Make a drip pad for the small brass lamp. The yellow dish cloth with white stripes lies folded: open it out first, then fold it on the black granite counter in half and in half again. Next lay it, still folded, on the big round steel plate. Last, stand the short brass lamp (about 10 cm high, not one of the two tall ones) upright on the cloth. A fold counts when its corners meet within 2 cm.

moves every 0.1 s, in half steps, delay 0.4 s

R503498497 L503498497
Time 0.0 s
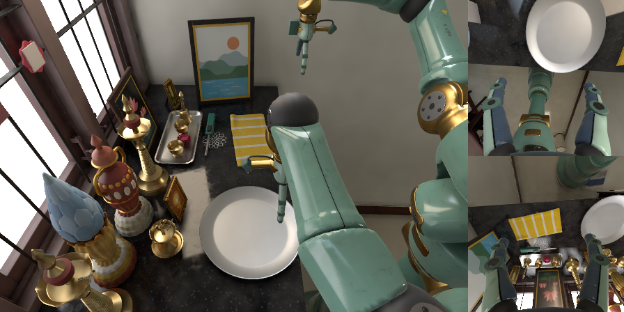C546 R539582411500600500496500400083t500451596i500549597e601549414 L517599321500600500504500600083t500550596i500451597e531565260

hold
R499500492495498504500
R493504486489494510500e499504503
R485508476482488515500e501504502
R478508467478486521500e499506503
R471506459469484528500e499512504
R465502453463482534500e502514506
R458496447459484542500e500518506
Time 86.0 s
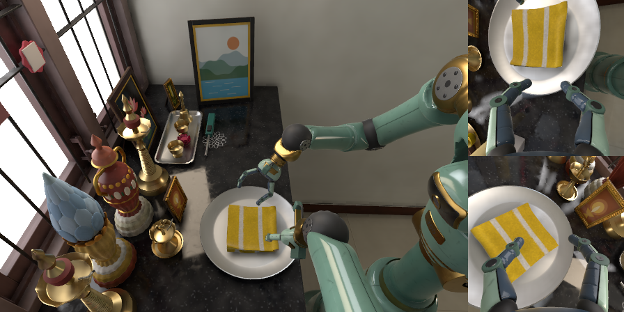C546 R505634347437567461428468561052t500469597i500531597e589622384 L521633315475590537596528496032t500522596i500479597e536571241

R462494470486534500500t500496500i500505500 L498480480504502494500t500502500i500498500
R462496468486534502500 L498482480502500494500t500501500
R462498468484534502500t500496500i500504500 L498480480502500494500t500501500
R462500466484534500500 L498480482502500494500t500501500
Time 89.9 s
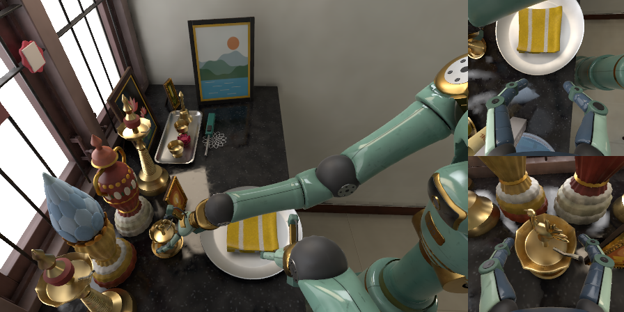C546 R455645327419559501501500600069t500459597i500539597e551607339 L518620302490589545599514496040t500525596i500475597e544562227

Rt500499500i500499500
Rt500502500i500491498
Rt500510499i500481495
Rt500516498i500475492
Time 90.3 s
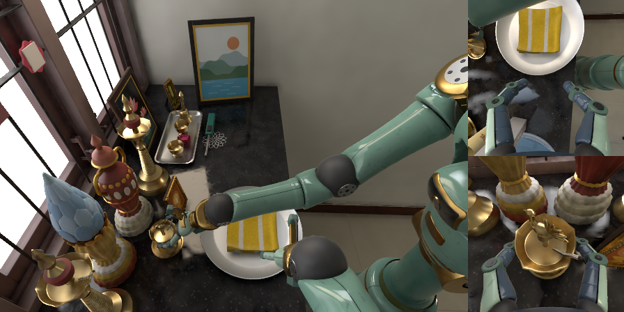C546 R455645327419559501501500600047t500469597i500527597e551608339 L518620302490589545599514496040t500525596i500475597e544562227

Ri500477493
Rt500519497i500473492
hold
hold
R504498502500500500500i500473491
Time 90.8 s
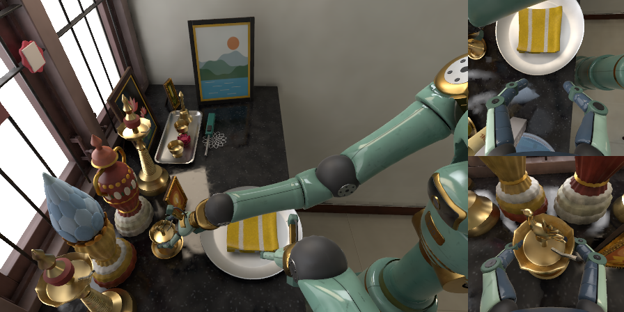C546 R455646327419559501501500600045t500469596i500525596e551608339 L518620302490589545599514496040t500525596i500475597e544562227

hold
R506484502
R506458502
R514442506
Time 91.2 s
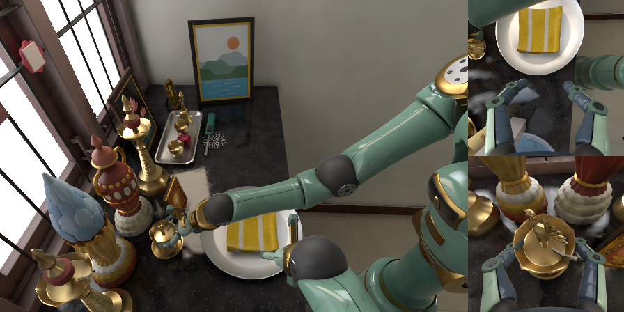C546 R455645327419559501501500600044t500470596i500525597e551608339 L518620302490589545599514496040t500525596i500475597e544562227

R532442508500498500500
R558456514500494500500e546546516
R584476518500492500500e568558524
R600492520498492500500
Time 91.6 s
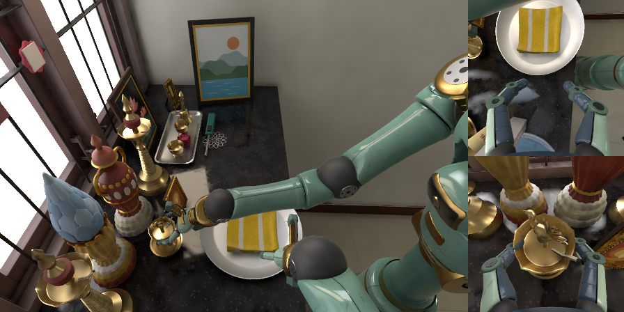C546 R455640327419559501501500600044t500470596i500525597e552609339 L518620302490589545599514496040t500525596i500475597e544562227

R604498520498492502500
R604498522500490502500
R602498522500490500500
R596502520500492500500e580526532
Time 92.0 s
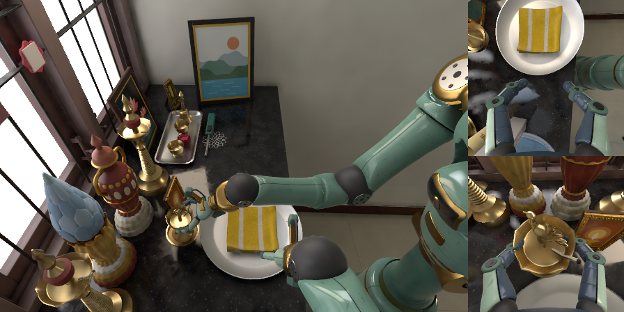C546 R469633330419559498497500600043t500470596i500525597e563618341 L518620302490589545599514496040t500525596i500475597e544562227

R586508518500494500500
R572516514500494500500
R558524512
R544526510
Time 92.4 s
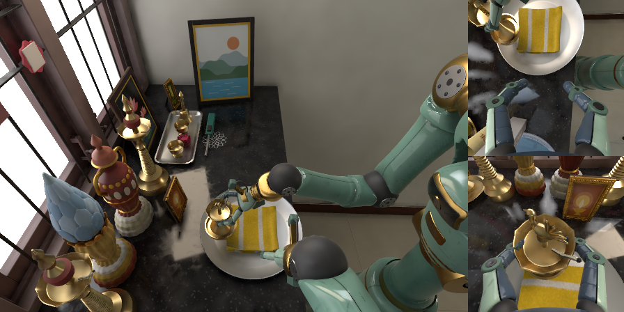C546 R491634334420559492490500599043t500470596i500525597e582628346 L518620302490589545599514496040t500525596i500475597e544562227

R530524508
R518522504
R508520502
R504514500
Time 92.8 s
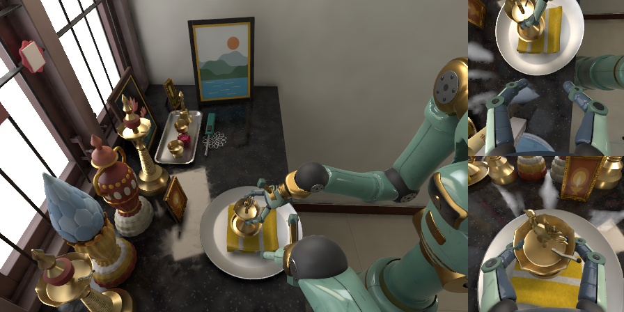C546 R505638337420559489487500599043t500470596i500525597e598631351 L518620302490589544599514496040t500525596i500475597e544562227

hold
hold
hold
hold
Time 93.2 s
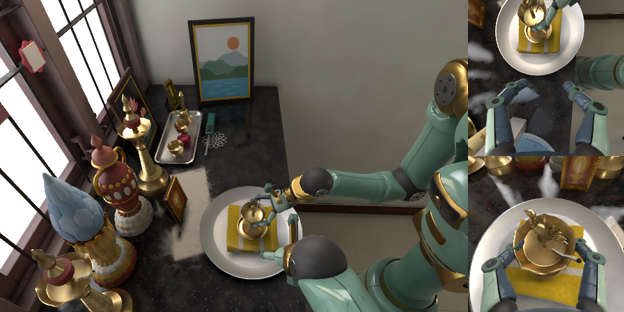C546 R508643338420559489487500599043t500470596i500525597e603632352 L518620302490589544599514496040t500525596i500475597e544562227

R502500502t500509499i500485497
Rt500499500i500499500
Rt500498500i500502500
Rt500497500i500504500
Rt500491500i500512500
Rt500485500i500518500
hold
Rt500496500
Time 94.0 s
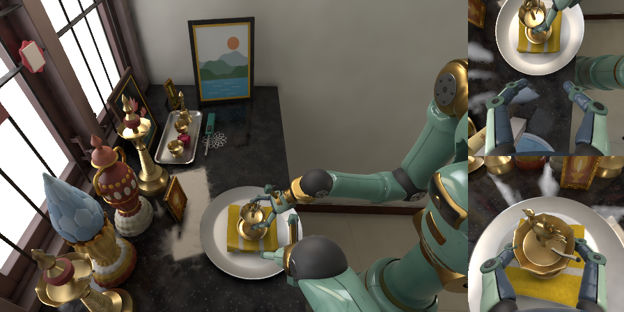C546 R508644338420559489487500599048t500468596i500526597e603632352 L518620302490589544599514496040t500525596i500475597e544562227

Ri500502500
Rt500502500
hold
hold
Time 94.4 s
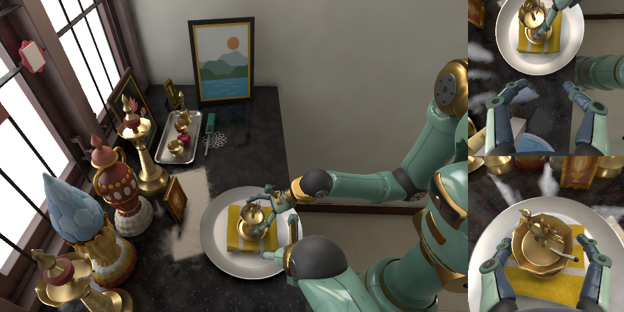C546 R508644338420559489487500599077t500454596i500542597e603632352 L518620302490589544599514496040t500525596i500475597e544562227

hold
R520480502
R540462506
R548452510
R546448518e524498518
R538442534e510498532
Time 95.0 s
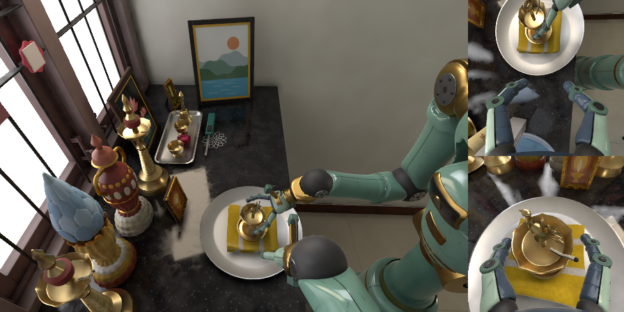C546 R508643338420559489487500599078t500455596i500544597e603632352 L518620302490589544599514496040t500525596i500475597e544562227

R528438548e498498538
R518444550e488498538
R510456542e484496532
R506474524e488498520
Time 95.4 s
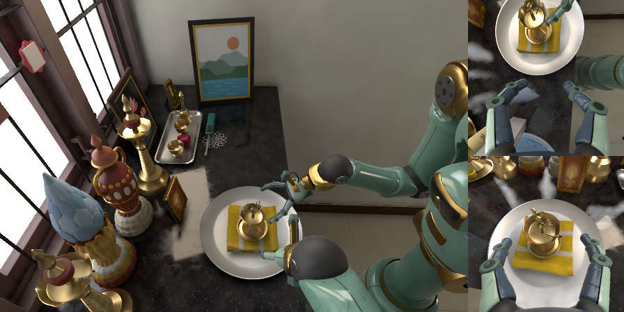C546 R517633341420559489487500599078t500455596i500544597e609631354 L518620302490589545599514496040t500525596i500475597e544562227

hold
hold
hold
hold
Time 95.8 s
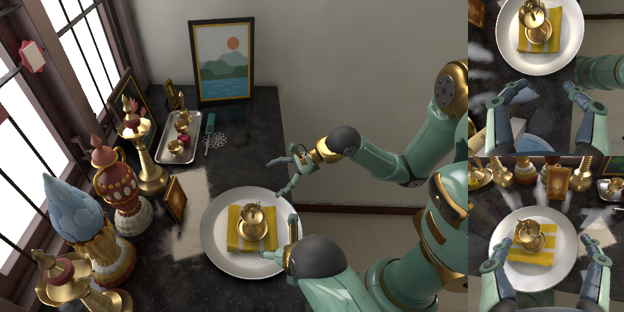C546 R520622350420559489487500599078t500455596i500544597e608630362 L518620302490589544599514496040t500525596i500475597e544562227

hold
hold
R502500502
hold
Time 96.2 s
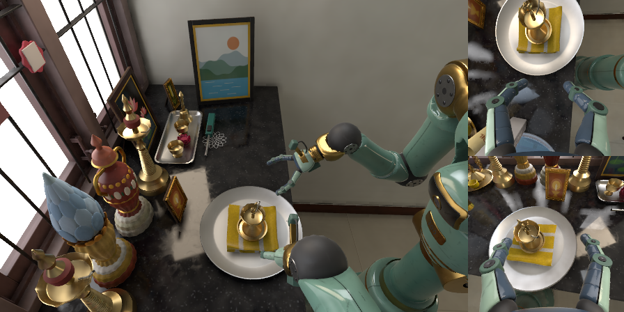C546 R520622350420559489487500599078t500455596i500544597e608630363 L518620302490589544599514496040t500525596i500475597e544562227

hold
hold
hold
hold
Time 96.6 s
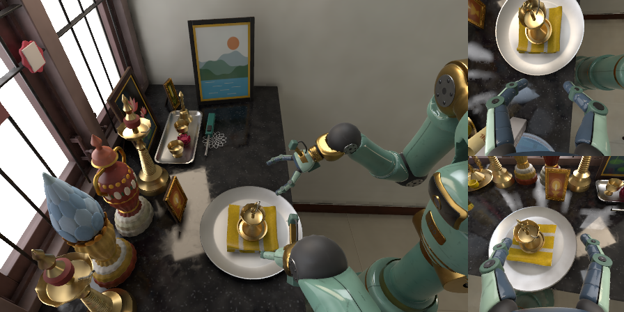C546 R520622350420559489487500599078t500455596i500544597e608630363 L518620302490589544599514496040t500525596i500475597e544562227

done
